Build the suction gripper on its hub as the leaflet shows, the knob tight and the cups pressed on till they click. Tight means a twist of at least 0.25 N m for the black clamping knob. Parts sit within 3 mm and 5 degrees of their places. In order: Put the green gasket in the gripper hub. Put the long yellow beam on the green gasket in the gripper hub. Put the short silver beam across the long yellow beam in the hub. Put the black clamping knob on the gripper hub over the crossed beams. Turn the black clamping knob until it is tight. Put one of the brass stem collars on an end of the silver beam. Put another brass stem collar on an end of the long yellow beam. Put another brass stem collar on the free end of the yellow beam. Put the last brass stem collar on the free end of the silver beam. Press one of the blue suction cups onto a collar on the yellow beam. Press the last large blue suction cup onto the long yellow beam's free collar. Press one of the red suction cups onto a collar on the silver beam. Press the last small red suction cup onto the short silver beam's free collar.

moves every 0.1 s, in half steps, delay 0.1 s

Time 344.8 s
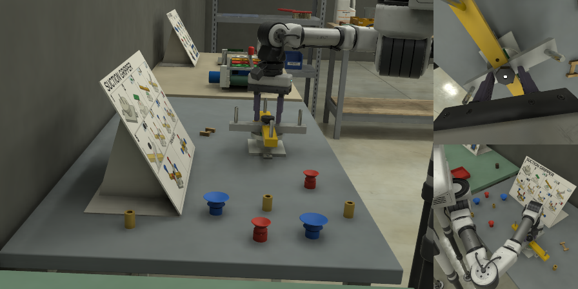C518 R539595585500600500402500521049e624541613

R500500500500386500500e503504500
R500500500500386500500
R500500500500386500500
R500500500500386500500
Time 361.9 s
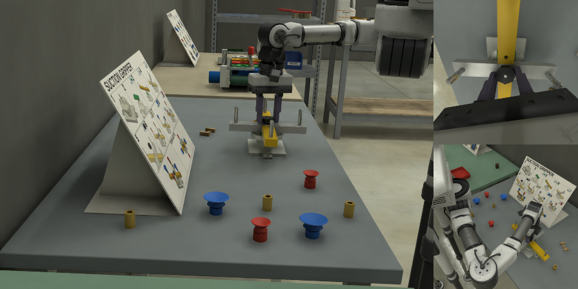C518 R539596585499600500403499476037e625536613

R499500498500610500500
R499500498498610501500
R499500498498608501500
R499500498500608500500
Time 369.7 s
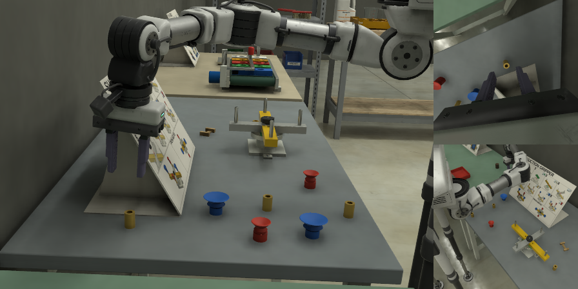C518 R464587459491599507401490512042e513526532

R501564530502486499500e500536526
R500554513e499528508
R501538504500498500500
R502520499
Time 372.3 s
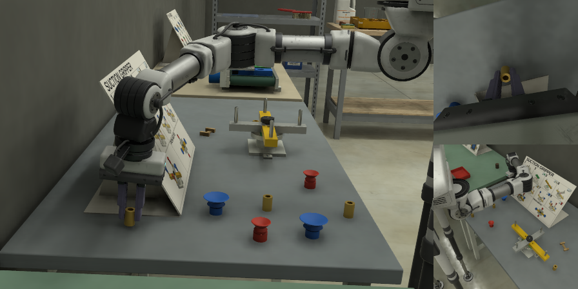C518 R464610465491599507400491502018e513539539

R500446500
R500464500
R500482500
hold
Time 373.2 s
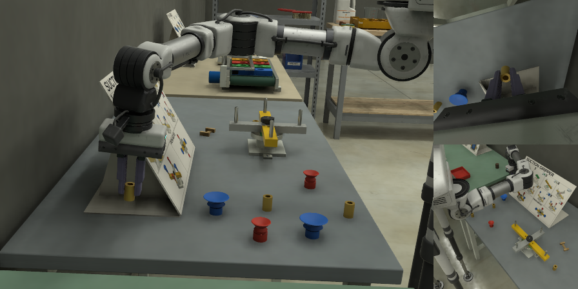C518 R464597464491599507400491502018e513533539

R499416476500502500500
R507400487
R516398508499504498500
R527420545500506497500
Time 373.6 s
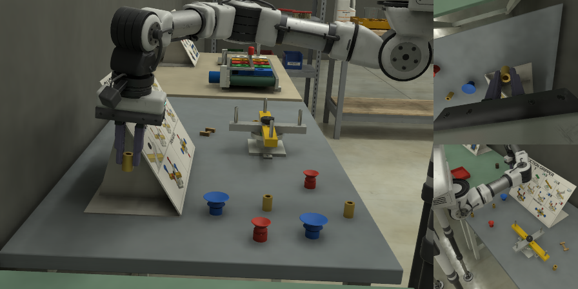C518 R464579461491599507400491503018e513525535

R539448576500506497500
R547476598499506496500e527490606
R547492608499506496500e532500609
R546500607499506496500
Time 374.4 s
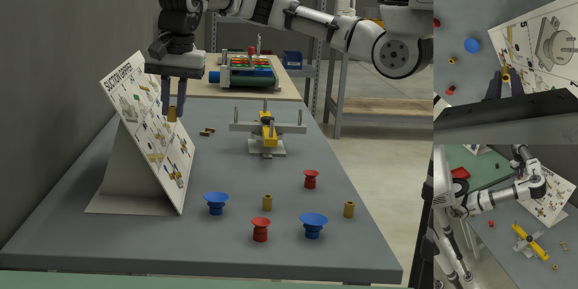C518 R482569499494600507401494512018e527518572

R543500606499506496500
R541500607500506497500
R542500609500506497500e581512577
R545500609500506497500e584518571
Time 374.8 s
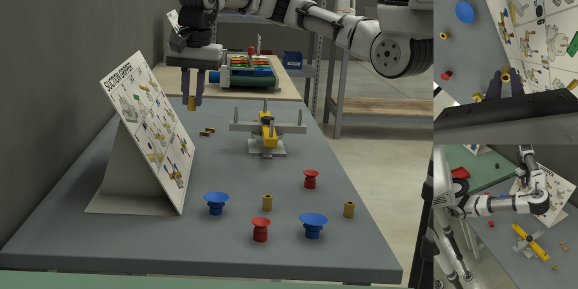C518 R491569522496600506401495516018e542519590

R547500608500506497500e589516565
R544502605500506497500e589512555
R540504603500506497500e594490545
R542502602500506497500e601474538
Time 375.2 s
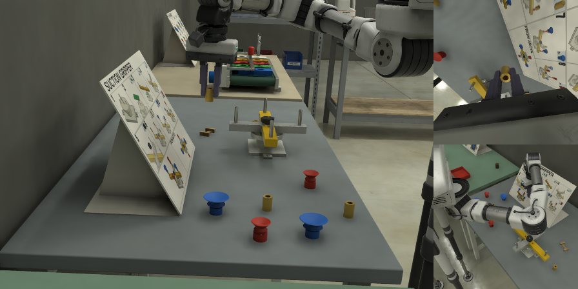C518 R500569544498600506402497521018e561522604

R545500602500506497500e599482532
R545500602500506497500
R543504603500506497500
R541508600500506497500
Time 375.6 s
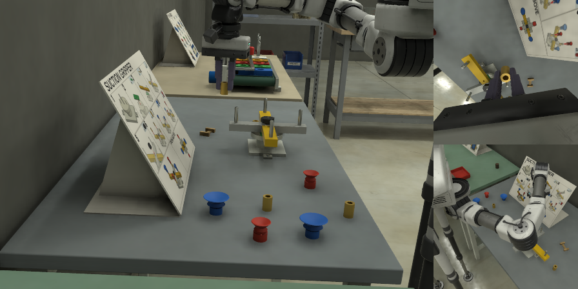C518 R509570566500600506403499525018e581519612

R534516592
R526530571502504499500
R518544549
R510544525
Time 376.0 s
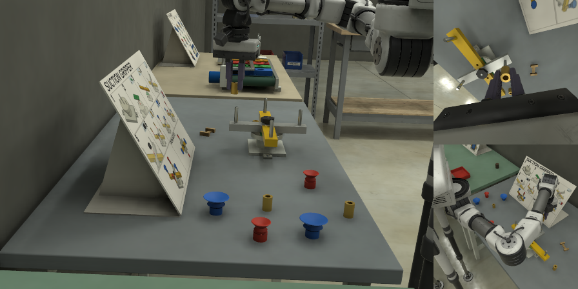C518 R516574583502600506404500528018e597523615

R505536509
R500520500500500500500
hold
hold
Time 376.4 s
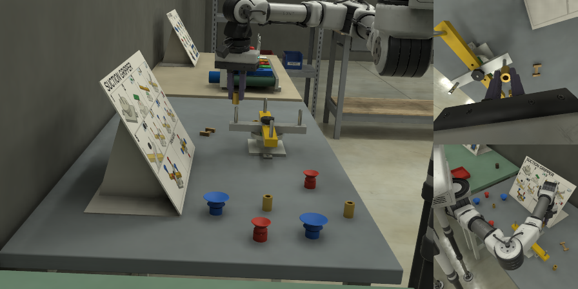C518 R516581586502600506404500528018e599527615

hold
R503504500
R504510502
R504512502
R501508502
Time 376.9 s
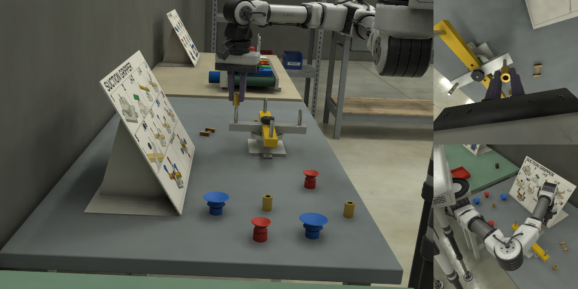C518 R517582586502600506404500528018e600528615

R500508500
R500508500
R502514499
R500520500
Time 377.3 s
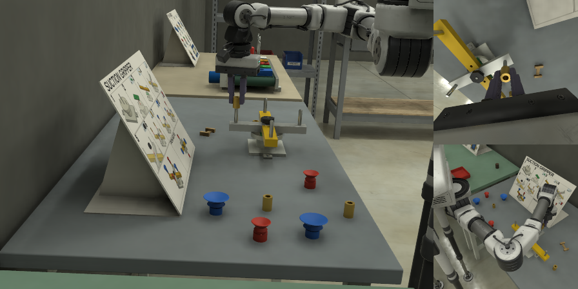C518 R517584586502600506404500528018e600528615

R500526500
R500530500
R502532499
R502532499
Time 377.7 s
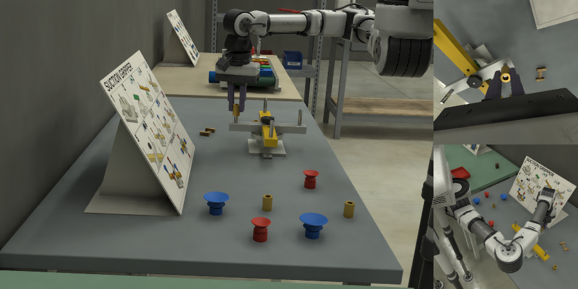C518 R517590586502600506404500528018e600531616

R502524499
R501516502
hold
hold
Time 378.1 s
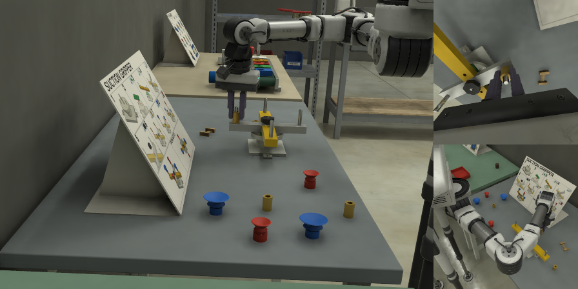C518 R517594586502600506404500528018e600533616

R500504500499500498524
R500502500
hold
hold
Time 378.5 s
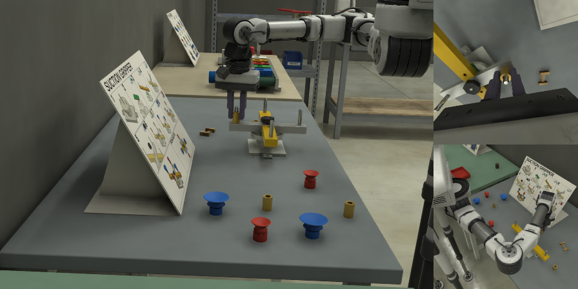C518 R517594586502600506404500528027e600534616

hold
hold
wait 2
R500486500
R499472498
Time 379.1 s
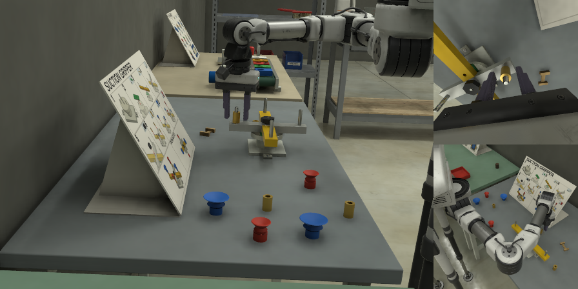C518 R517594586502600506404501528042e600534616

R494462482
R489462460498500501500
R484472434e459490497
R480484416498500501500e442500495
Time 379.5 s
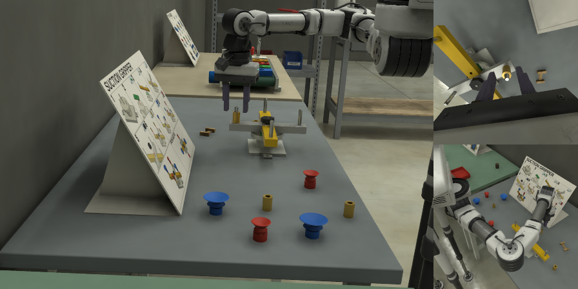C518 R516587582502600505404500528042e598530615

R475492403e427500491
R472494400497500500500e420494486
R474496399496500501500
R477498399
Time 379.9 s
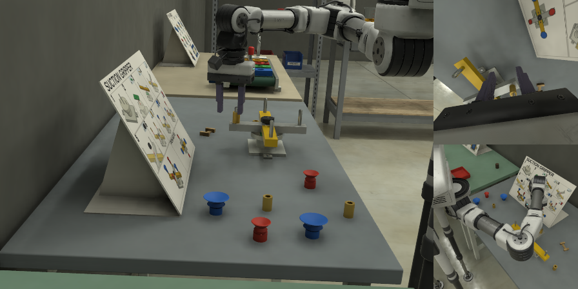C518 R512585565501600505404500528042e583529613

R477498399
R478498398498500501500
R477498399497500502500
R475500400496500501500
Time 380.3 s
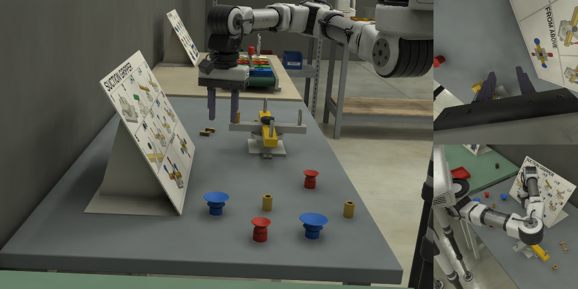C518 R506584541501600503404500528042e565527607

R477500406496500501500
R479500415
R485500438
R490500462498500501500
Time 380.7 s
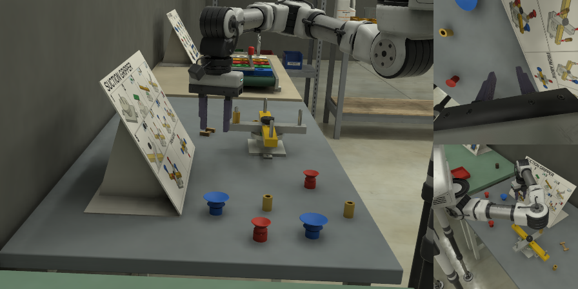C518 R502584521500600501404500528042e549526598

R495500484
R498500494
hold
R500500500
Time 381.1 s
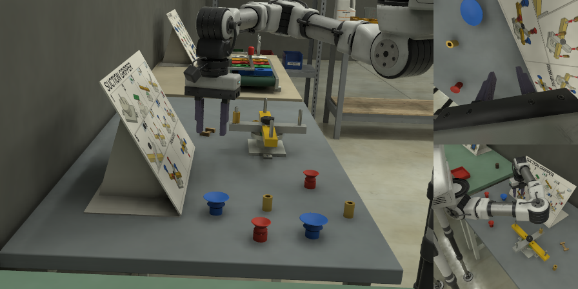C518 R500584516500600501404500528042e545526595

B500499500
B493495500
B482487500
B469479500
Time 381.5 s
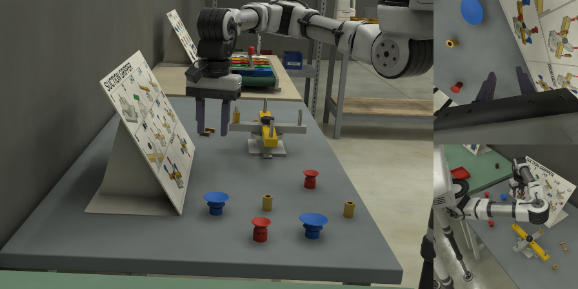C518 R502585517500600500404500528042e546526595

B459472500
B452468500
B451467500
B454469500
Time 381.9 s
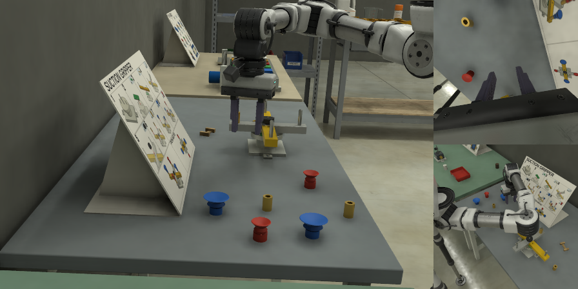C518 R523584521500600500404500528042e565526599

B462474500
B473481500
B486490500
hold
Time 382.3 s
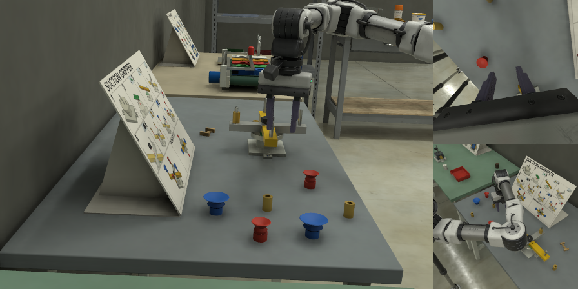C518 R541584526499600500404499528042e584526604

hold
hold
hold
hold
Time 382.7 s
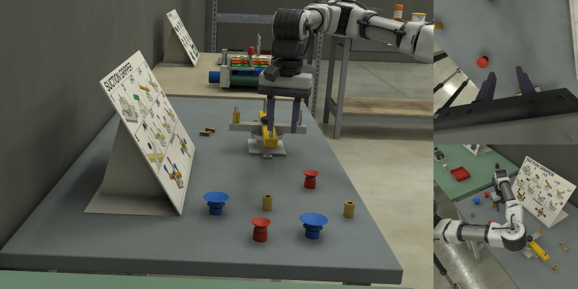C518 R540584525500600500404500528042e585526604

hold
R499500498
R496502485
R492506468
R485512438
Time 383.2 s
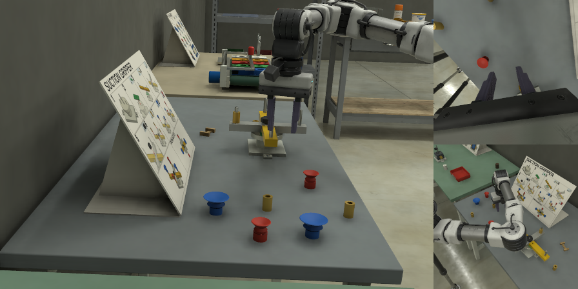C518 R540584525500600500404500528042e584526603

R480514414
R479514399
R477514396
R477522403
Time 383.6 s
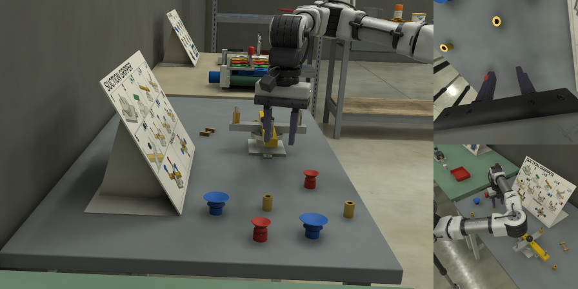C518 R537587508500600501404500528042e572527591

R479532415
R483544437
R488552456
R493548478
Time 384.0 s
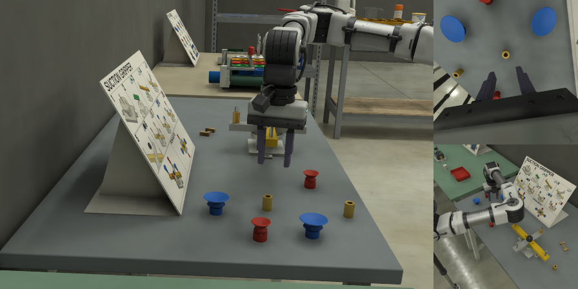C518 R532593490500600501404500528042e562529575

R498536494
R498520501
hold
hold
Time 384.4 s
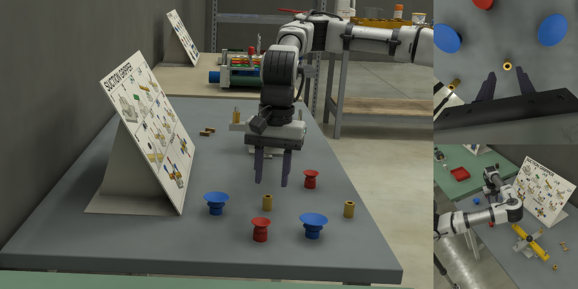C518 R531601488500600501404500528042e560533573

hold
R500510500
R497524500
R496538498
R494544499
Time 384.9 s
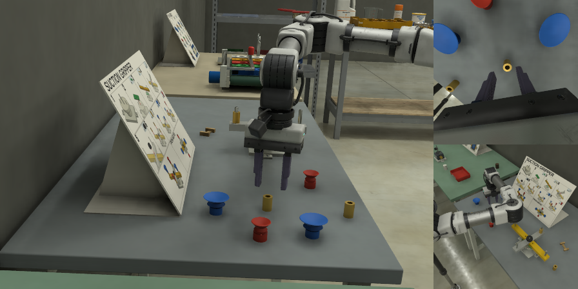C518 R531604488500600500404500528042e560535573

R499540498
R500532500500500500460
R500518500500500500460
R500508500500500500460
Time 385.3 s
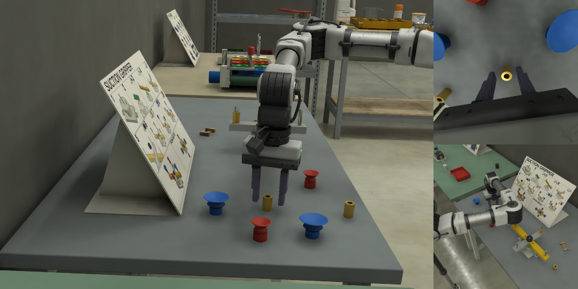C518 R531612487500600500404500528042e560539572

R500502500
R500500500500500500472
hold
hold
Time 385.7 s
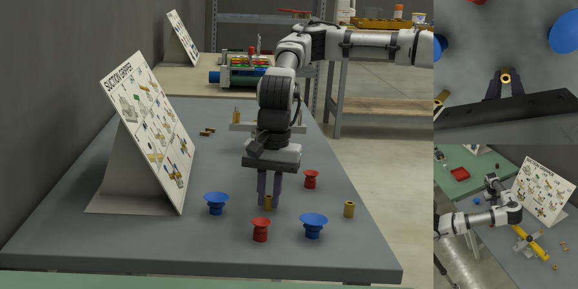C518 R531613487500600500404500528018e560539572

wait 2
R500488500e502502506
R500474500
R499454498
R499438498
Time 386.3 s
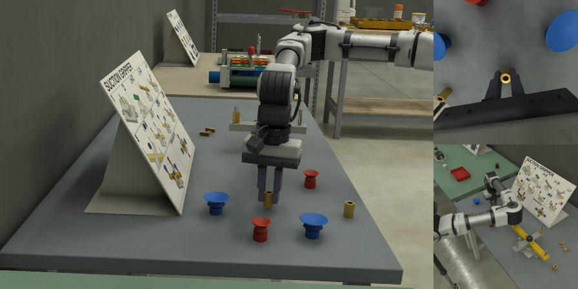C518 R531609487500600500404500528018e560539572

R500446500
R500462500
R499480498
hold
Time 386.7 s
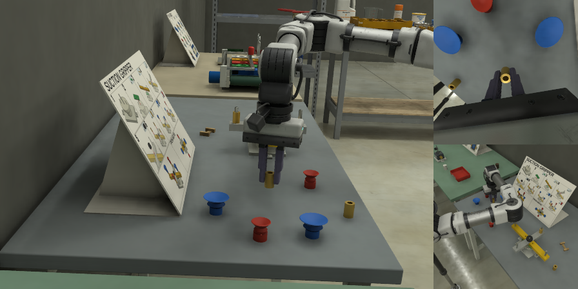C518 R531599487500600500404500528018e560534572

R500500500
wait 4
R499500498
hold
hold
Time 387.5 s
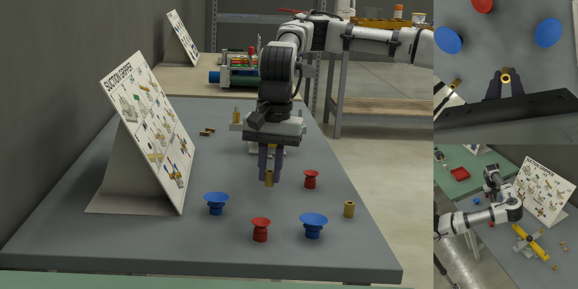C518 R530599487500600500404500528018e560533572

hold
R501496514
R503490533
R507478561
R510468584
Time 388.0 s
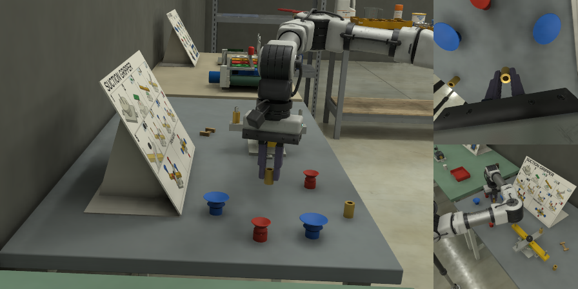C518 R531598490500600500404500528018e561533575

R511462601
R511462608
R512462610
R512462610
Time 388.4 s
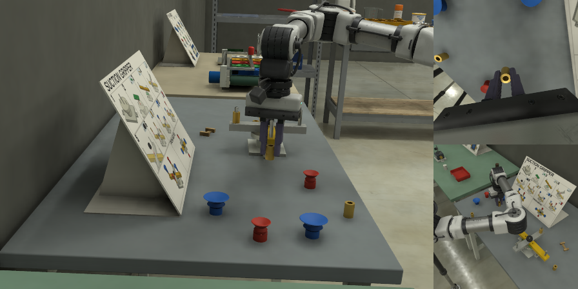C518 R533591510499600500404499528018e572528591

R512460610
R515458610
R516460604e579496558
R515466600e574500549
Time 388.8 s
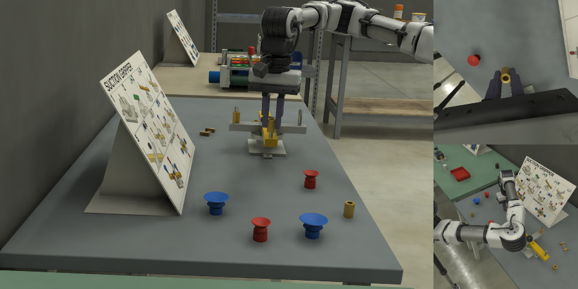C518 R535583533500600500404500528018e589524606

R512482593e571498541
R509496579e558502531
R506514546
R502524516500500500500
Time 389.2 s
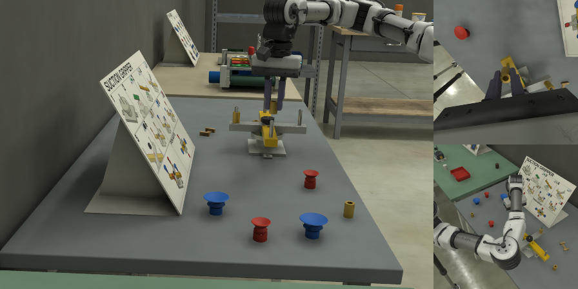C518 R538578553500600500404500528018e603525615

R500520500
hold
hold
R502500499
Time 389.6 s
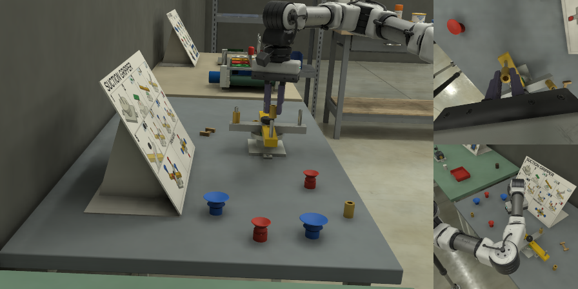C518 R538582555500600500404500528018e605527616

hold
R499504498
R498506497
R498506497
R499506498
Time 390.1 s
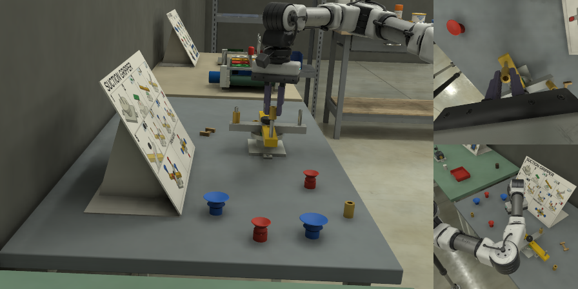C518 R538583554500600500404500528018e604527616

R499508498
R499510498
R500514500
R500520500
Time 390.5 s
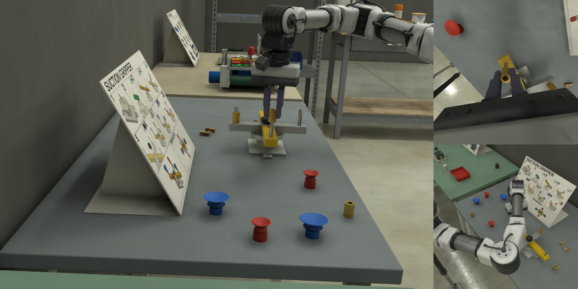C518 R538584554500600500404500528018e604528616

R499526498
R496530498
R499532498
R499530498
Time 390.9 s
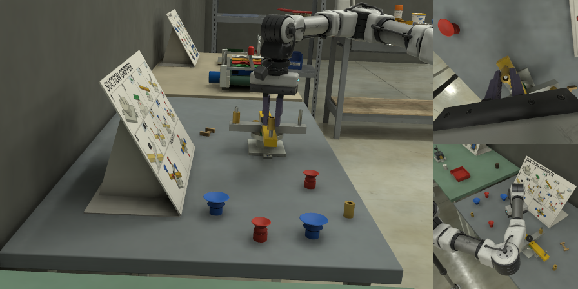C518 R538590554500600500404500528018e603530616

R500524500
R500516500
hold
hold
